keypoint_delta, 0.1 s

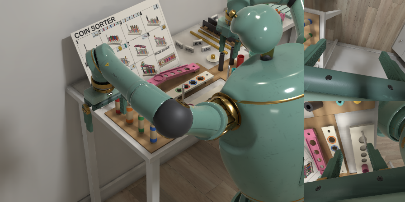R 277 1064 1545, -8 99 -9, 72 0 -69, 50. L -137 992 1100, 0 100 0, -77 0 -64, 110. Base. Camera 1241, 0 64 76, 100 0 0

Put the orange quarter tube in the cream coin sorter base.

R529513516507501507505500505 L500500500500500500500500500 B500500500
